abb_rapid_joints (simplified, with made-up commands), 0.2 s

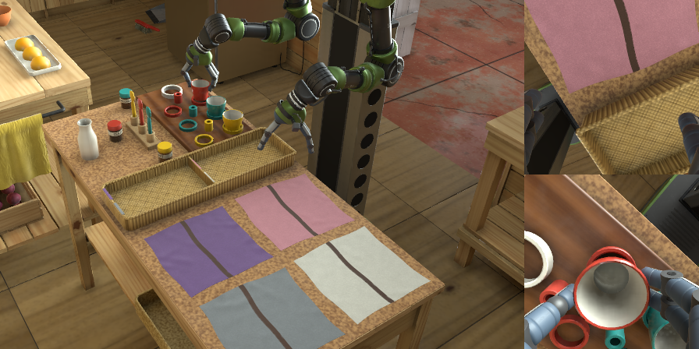R joints 2 -26 132 -28 -77 -139, 329 -285 86, -4 -2 -100, -70 71 1, 56, tips 0 -38 145, 12 35 146, -12 36 147. L joints 12 -28 139 27 -77 139, 337 222 126, 5 -1 -100, 86 -51 5, 126, tips 0 75 145, 12 -74 147, -12 -74 147. Torso joints 665. Base. Camera 1288 1381 1183, -47 -63 -61, -82 58 3
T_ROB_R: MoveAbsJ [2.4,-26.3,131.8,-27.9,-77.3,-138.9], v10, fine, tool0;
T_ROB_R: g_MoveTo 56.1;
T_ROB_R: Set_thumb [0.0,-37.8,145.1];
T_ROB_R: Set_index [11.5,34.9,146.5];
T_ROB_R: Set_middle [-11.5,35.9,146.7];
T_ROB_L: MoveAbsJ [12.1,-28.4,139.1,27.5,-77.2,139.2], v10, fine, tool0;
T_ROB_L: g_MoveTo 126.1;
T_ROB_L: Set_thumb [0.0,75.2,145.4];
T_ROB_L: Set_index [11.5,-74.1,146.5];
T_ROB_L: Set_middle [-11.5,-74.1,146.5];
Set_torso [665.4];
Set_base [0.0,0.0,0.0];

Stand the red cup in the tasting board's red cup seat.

T_ROB_R: MoveAbsJ [1.1,-24.6,130.0,-29.7,-79.7,-139.2], v40, fine, tool0;
T_ROB_R: g_MoveTo 41.7;
T_ROB_R: Set_thumb [0.0,-27.0,143.4];
T_ROB_R: Set_index [11.5,25.3,145.3];
T_ROB_R: Set_middle [-11.5,26.1,144.7];
Set_base [0.1,-0.1,0.0];
